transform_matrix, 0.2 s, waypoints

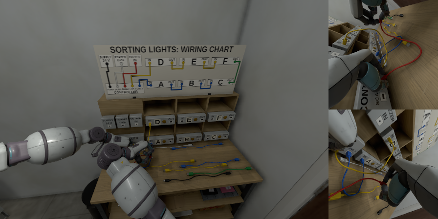R 635 81 114, 7 -50 -86, 80 -49 35, 0, tips 24 47 132, 26 76 135, 9 55 82. L 774 265 54, 48 -2 -88, -11 99 -8, 10, tips 21 -36 153, 23 -80 154, 9 -54 93. Base. Head 0 29. Camera 156 0 696, 88 0 -48, 0 -100 0
right matrix: 0.601 0.795 0.075 0.635 0.712 -0.492 -0.501 0.081 -0.362 0.354 -0.862 0.114; gripper: 0.000; thumb: 0.024 0.047 0.132; index: 0.026 0.076 0.135; middle: 0.009 0.055 0.082
left matrix: -0.872 -0.113 0.476 0.774 -0.138 0.990 -0.019 0.265 -0.470 -0.082 -0.879 0.054; gripper: 0.010; thumb: 0.021 -0.036 0.153; index: 0.023 -0.080 0.154; middle: 0.009 -0.054 0.093
base: 0.000 0.000 0.000
head: -0.001 0.501

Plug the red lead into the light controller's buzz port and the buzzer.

right matrix: 0.602 0.795 0.074 0.635 0.712 -0.492 -0.501 0.081 -0.362 0.354 -0.862 0.114; gripper: 0.001; thumb: 0.024 0.048 0.132; index: 0.027 0.075 0.135
left matrix: -0.872 -0.113 0.477 0.774 -0.139 0.990 -0.019 0.265 -0.470 -0.082 -0.879 0.054; gripper: 0.007; thumb: 0.021 -0.041 0.153; index: 0.023 -0.078 0.155
